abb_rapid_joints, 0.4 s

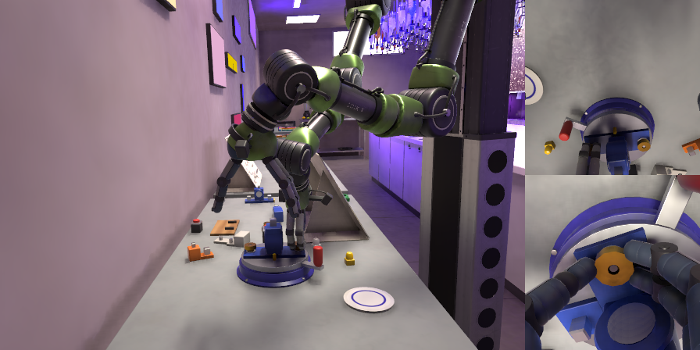R joints -44 36 34 -11 -108 -16, 449 109 74, 0 0 -100, 50 87 0, 21, tips 0 -20 145, 12 17 146, -12 19 147. L joints 16 16 93 28 -80 136, 600 320 233, 0 0 -100, 86 -50 0, 126, tips 0 75 145, 12 -74 147, -12 -74 147. Torso joints 842. Base. Camera 743 989 415, -23 -96 -18, -97 24 -4
T_ROB_R: MoveAbsJ [-44.3,36.1,33.6,-10.9,-108.1,-15.7], vmax, fine, tool0;
T_ROB_R: g_MoveTo 20.9;
T_ROB_R: Set_thumb [0.0,-20.1,145.4];
T_ROB_R: Set_index [11.5,16.8,146.2];
T_ROB_R: Set_middle [-11.5,18.9,146.7];
T_ROB_L: MoveAbsJ [16.3,16.0,92.8,28.3,-80.1,135.7], vmax, fine, tool0;
T_ROB_L: g_MoveTo 126.1;
T_ROB_L: Set_thumb [0.0,75.2,145.4];
T_ROB_L: Set_index [11.5,-74.1,146.5];
T_ROB_L: Set_middle [-11.5,-74.1,146.5];
Set_torso [841.6];
Set_base [0.0,0.0,0.0];

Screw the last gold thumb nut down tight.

T_ROB_R: MoveAbsJ [-44.3,36.0,33.6,-10.9,-108.0,-15.8], vmax, fine, tool0;
T_ROB_R: g_MoveTo 29.8;
T_ROB_R: Set_thumb [0.0,-24.2,145.5];
T_ROB_R: Set_index [11.5,22.1,146.3];
T_ROB_R: Set_middle [-11.5,23.1,146.8];
Set_base [0.1,0.0,0.0];
